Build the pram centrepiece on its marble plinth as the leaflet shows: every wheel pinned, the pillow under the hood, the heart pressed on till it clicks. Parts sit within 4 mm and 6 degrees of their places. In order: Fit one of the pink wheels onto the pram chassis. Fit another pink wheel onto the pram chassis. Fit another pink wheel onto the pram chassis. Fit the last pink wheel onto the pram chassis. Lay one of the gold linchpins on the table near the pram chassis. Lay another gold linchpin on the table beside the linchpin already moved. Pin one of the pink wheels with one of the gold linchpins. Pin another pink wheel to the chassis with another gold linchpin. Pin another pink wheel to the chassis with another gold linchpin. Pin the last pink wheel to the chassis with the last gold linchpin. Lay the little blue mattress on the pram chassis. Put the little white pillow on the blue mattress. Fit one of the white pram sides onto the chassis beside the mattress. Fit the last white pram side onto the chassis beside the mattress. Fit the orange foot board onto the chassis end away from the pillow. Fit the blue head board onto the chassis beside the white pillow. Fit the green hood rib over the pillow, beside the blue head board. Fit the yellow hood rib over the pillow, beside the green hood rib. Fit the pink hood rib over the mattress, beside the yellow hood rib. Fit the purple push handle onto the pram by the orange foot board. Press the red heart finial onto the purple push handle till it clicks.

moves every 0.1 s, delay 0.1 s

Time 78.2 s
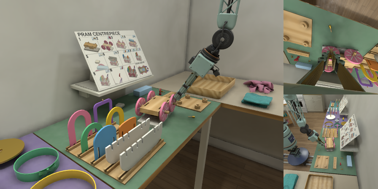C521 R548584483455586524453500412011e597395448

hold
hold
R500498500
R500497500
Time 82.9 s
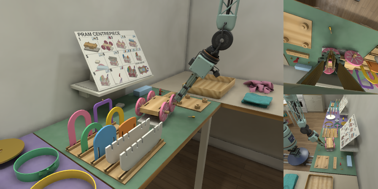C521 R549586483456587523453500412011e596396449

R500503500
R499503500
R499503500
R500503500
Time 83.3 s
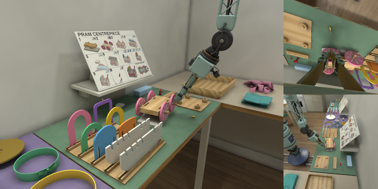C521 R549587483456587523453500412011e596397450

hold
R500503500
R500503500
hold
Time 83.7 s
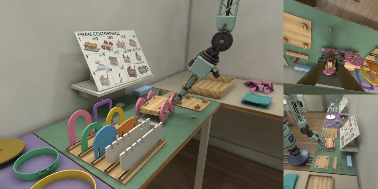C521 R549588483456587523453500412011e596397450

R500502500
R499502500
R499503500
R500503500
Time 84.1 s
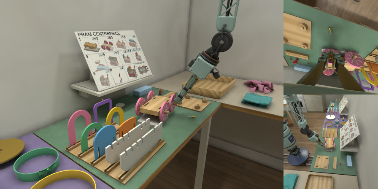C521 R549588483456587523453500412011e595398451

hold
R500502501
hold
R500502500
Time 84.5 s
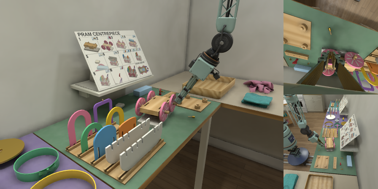C521 R549589483456587523453500412011e595399451

R500502500
R499503500
hold
R499502500
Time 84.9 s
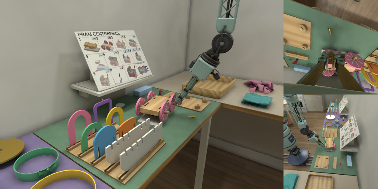C521 R550590483456587523453500412011e595399452

R500502500
R500503500500499500500
hold
R499503501
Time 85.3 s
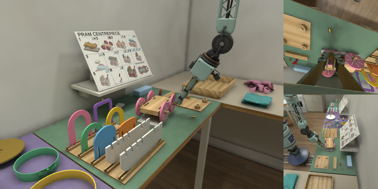C521 R550590482456587523454500411011e595400452

hold
R500503500
R500504500
hold
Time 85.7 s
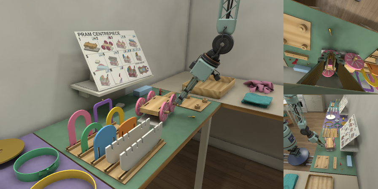C521 R550590482455586523454500411011e595400452

hold
R500504500500500500500
hold
R500500500
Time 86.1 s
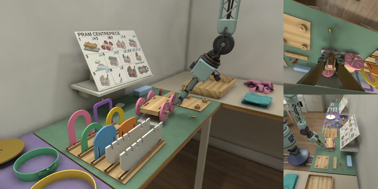C521 R550590482454585524454500411011e595400453

hold
hold
hold
hold
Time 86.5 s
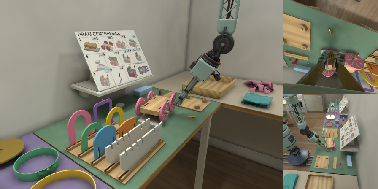C521 R550590482455586523454500411011e595400453

R499501500500500500514
R499500500500500500510
hold
hold
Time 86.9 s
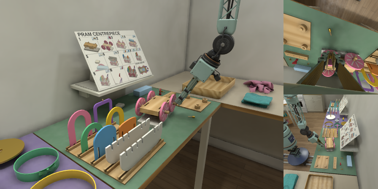C521 R550590482455586524454500411014e595400453

hold
hold
hold
hold
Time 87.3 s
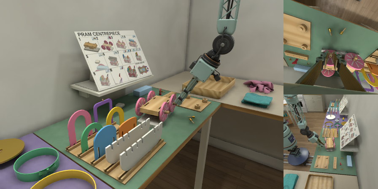C521 R550590482455586524454500411021e595400453

hold
hold
hold
R503495499
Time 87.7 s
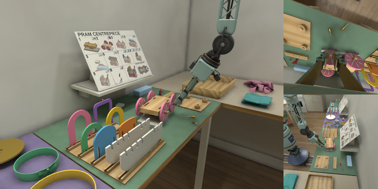C521 R550590482455586524454500411021e595400453

R507489497500499500509
R510487496500499502500
R512491496500499504500
R515500497502497508500
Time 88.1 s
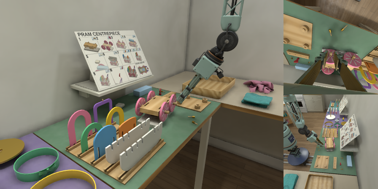C521 R552587481454586524454500411027e598397451

R518507498503495512500
R521513499503494515500
R523513498504494518500
R524513498504494519500
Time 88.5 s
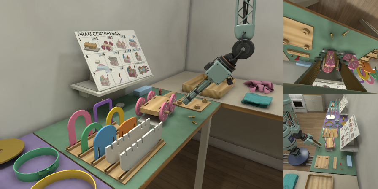C521 R560589480439576524461498408030e607405465

R524513498504493519500
R523513497504493519500
R524513497504493519500
R524513498504493520500
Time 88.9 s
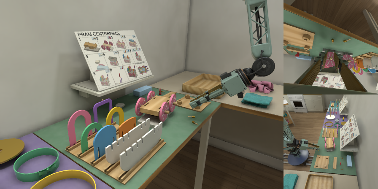C521 R570594479421557523469496405030e625429490

R524513498504493520500
R525513497504493520500
R526513497504492521500
R528514498505492521500
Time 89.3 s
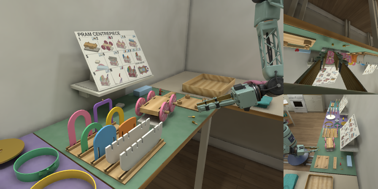C521 R580599478408534519479496402030e652458508

R526514497505493519500
R522513497504494517500
R513511498503495513500
R503509499502497509500
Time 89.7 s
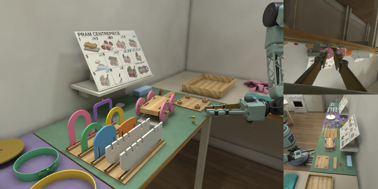C521 R590604477401509511489499401030e676486514

R494506499
R491505500500500502500
R493503500
hold
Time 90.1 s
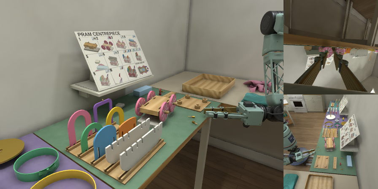C521 R588606477400502509491500400030e676496516

hold
hold
hold
R497501500
R493503500
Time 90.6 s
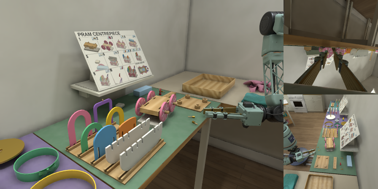C521 R588607477400502509491500400030e675496516

R487504500500501499500
R484505501
R482506501
R483506501500501500500
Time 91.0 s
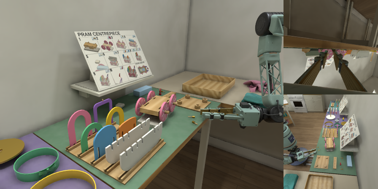C521 R583608477401503510490500400030e669497516

R483505501
R484505501
R487504501
R491503501
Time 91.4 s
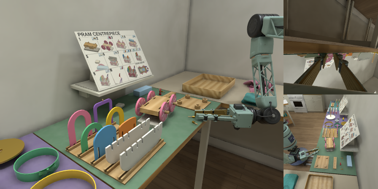C521 R576610478401503510490500400030e658500516

hold
R498501500
hold
hold
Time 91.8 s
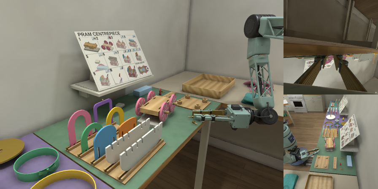C521 R573611478401503510490500401030e655500516

hold
R499501500500500500490
R499501500500500500490
R499501500500500499490
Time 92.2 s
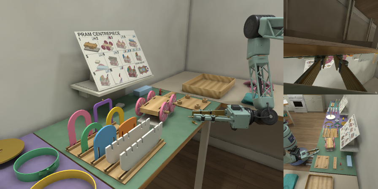C521 R573611478401503510490500401030e655500516

R500501500500500499490
R500501500500500499480
hold
hold
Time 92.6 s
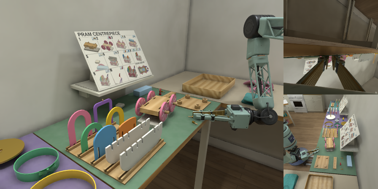C521 R573611478401503511489500401011e655500516

hold
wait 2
R500495500
R500490500501499500500
R499489499503497499500
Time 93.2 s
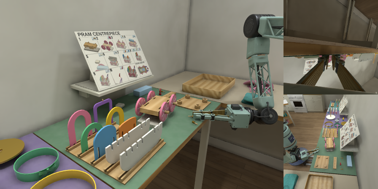C521 R573610478401503511489500401011e655500516

R497492498505494499500
R493492496509490498500
R489491495513486496500
R487491493517482494500
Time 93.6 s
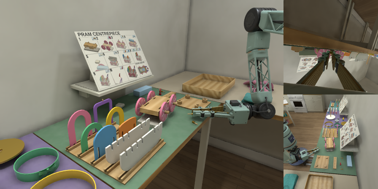C521 R571606477400505501500511401011e654492515

R486490492519480493500
R486490492519479493500
R486490492519480493500
R486489492520480493500
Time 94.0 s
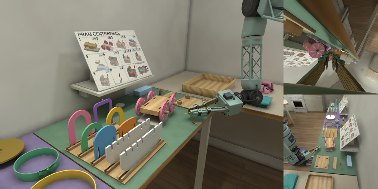C521 R566602474403514479525532409011e645474512

R486489492520480493500
R485490492520480493500
R485490493519480494500
R486490492519480493500
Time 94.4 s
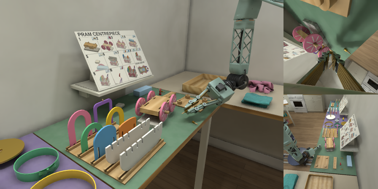C521 R559598470416534457555554436011e633453503

R486489492520480493500
R486489492520480493500
R486490492520480493500
R485490493519480494500
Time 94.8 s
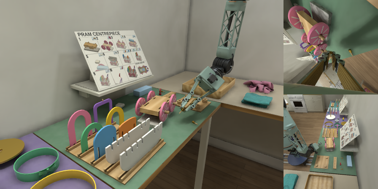C521 R553593467434554448574561472011e618434491

R485490493519480493500
R486490492520480493500
R486489491520480493500
R486490492520480493500
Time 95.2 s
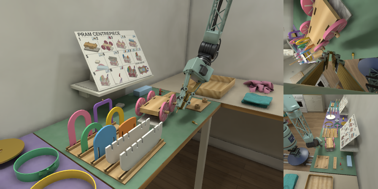C521 R547589464455574450581557512011e605417474

R486490492520480493500
R486490492520480493500
R486489492520480494500
R486490493520480494500
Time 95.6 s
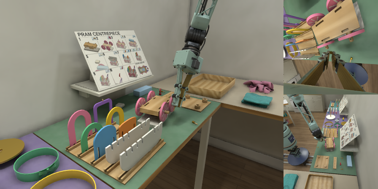C521 R541585461475589463576542549011e593404455

R487491493520481493500
R487491493519482494500
R488491493517483494500
R490493494515486495500
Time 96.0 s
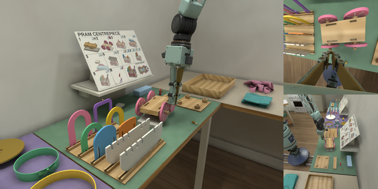C521 R536581459490598483561519577011e584394436

R492495495513488496500
R494500496510491497500
R496506497507494497500
R498512498
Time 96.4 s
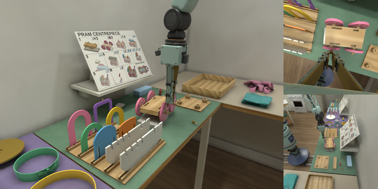C521 R532579457496600498549504587011e578390424

R500512499501499499500
R501507500
hold
hold
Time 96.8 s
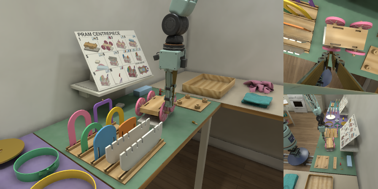C521 R532583457498600501547500588011e575393424

hold
hold
R500501500
R500502500
R501503501
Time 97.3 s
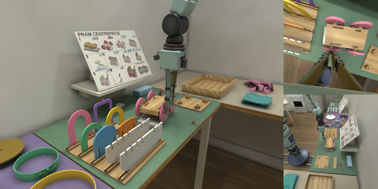C521 R532583457498600501547500588011e575393424

R501504500
R500505500
R500506500500500500500
R500506500
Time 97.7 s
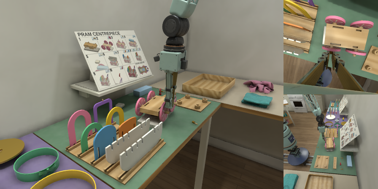C521 R532585457498600501547500588011e574393424

R500505500
R500505500
R500505500
R500505500
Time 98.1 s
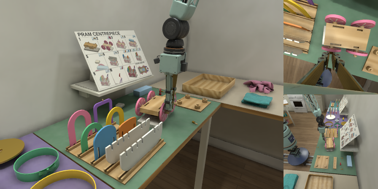C521 R532587457498600501547500588011e573395425

R500505500
R500504500
hold
hold
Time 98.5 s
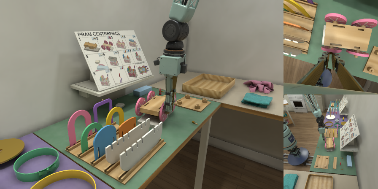C521 R532589457498600501547500588011e572396426

R500501500500500500514
R500501500500500500510
hold
hold
hold
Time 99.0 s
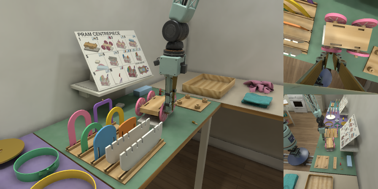C521 R532589457498600501547500588021e571397426

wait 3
R501493500
R501487500500500500507
R503485500500501499500
R505489501499503498500
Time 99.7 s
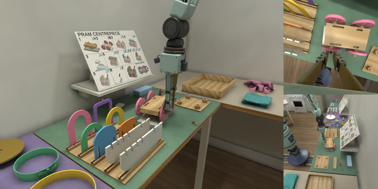C521 R532585457498600501547500588021e573395425

R511497504497506497500
R518504507495509496500
R526511510493513493500
R532515511492517491500
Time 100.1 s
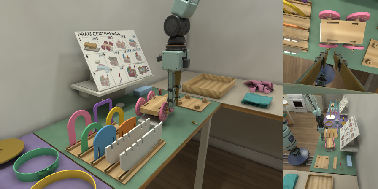C521 R538585459502600496556502583028e576394427

R538517513491520490500
R541518514490521489500
R537516513491519490500
R531514510492516491500
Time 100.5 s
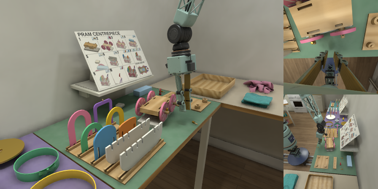C521 R554592464513597480578503563028e578402441

R523514506495512493500
R517516503497508495500
R510515499498504497500
R505512498
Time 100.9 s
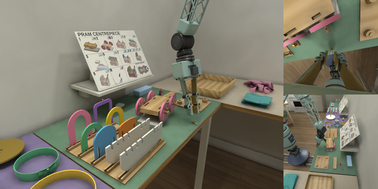C521 R563598466516594470587501549028e581410453

R501506498
R501502499
hold
hold
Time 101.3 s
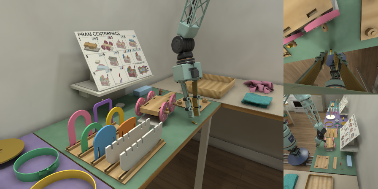C521 R564600465517594470587500549028e580413455

hold
R500502499501501500500
R501505498
R502508497501502500500
R503511496
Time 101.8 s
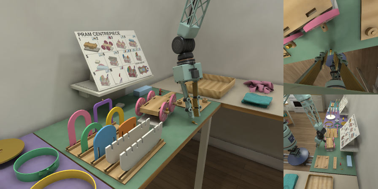C521 R564601465517594470588500548028e580413455

R503513495500501500500
R502513496500501500500
R501509497
R501506498
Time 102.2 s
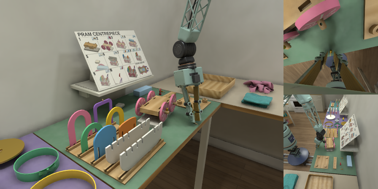C521 R565607463516594470589499546028e578417457

hold
hold
hold
R500501500500500500472
hold
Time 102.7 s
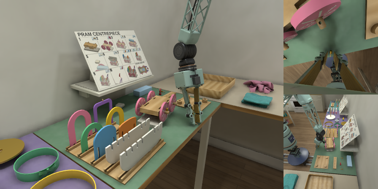C521 R566608463516594470589499546028e578417457

hold
hold
hold
hold
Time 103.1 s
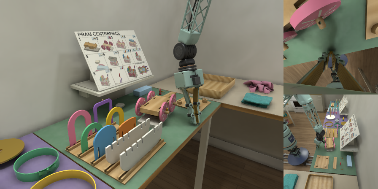C521 R566608463516594470589500546011e578418457

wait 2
R500494500
R500489500500501500500
R499489499500504500500
R498494500500507500500
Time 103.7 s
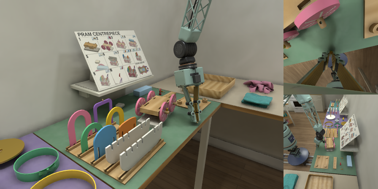C521 R566605463516594471589499545011e579416456

R496498500499513500500
R495500500499519501500
R494501500499524501500
R494500499500527501500
